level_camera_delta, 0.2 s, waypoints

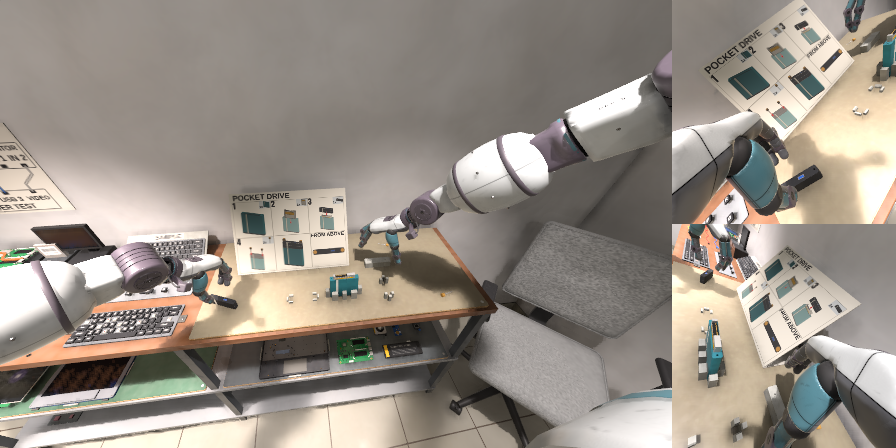R 155 561 576, 0 100 0, -78 0 62, 119, tips 21 -14 152, 30 130 154, 6 130 154. L -372 588 433, 0 100 0, -26 0 -97, 46, tips 21 -25 153, 30 -92 154, 6 -91 154. Camera 676, 0 61 79, 100 0 0

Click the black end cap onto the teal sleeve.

R500500500t500500500i500500500m500500500 L501500500500500500501t500499500i500501500m500501500
